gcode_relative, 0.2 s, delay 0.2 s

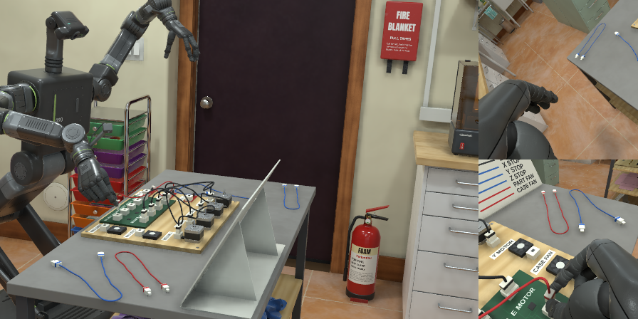R 675 -439 931, 53 30 -79, 50 -87 1, 0, tips 13 36 124, 17 57 126, 7 45 63, -10 43 56, -22 42 51. L 406 266 1261, 0 0 -100, -100 0 0, 96, tips 15 12 123, 21 -106 124, 4 -106 125, -13 -107 122, -28 -104 102. Base. Camera 1751 -1759 1498, -45 86 -25, 88 48 5

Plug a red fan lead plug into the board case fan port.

T1 M100 (thumb) 1.0 -1.1 0.0
T1 M100 (index) -0.1 0.9 0.9
T1 M100 (middle) 0.1 0.2 1.5
T1 M100 (ring) 0.2 -1.3 1.6
T1 M100 (little) 0.6 -1.0 2.0
